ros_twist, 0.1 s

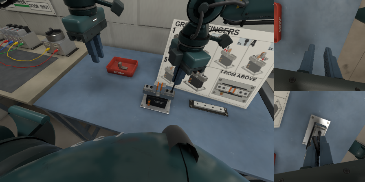R 399 -29 1020, 0 0 -100, -84 -55 0, 5. L 369 237 1081, 0 0 -100, -100 1 0, 20. Base. Head 17 50. Camera 102 22 1281, 62 19 -76, 29 -96 0

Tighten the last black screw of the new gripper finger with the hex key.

right_twist: {linear: {x: -0.003, y: 0.000, z: 0.000}, angular: {x: 0.02, y: 0.07, z: -1.03}}
right_gripper: {position: 0.000}
left_twist: {linear: {x: 0.000, y: 0.000, z: 0.000}, angular: {x: 0.00, y: 0.00, z: 0.00}}
left_gripper: {position: 0.020}
cmd_vel: {linear: {x: 0.000, y: 0.000}, angular: {z: 0.00}}
head: {pan: 0.00, tilt: 0.00}
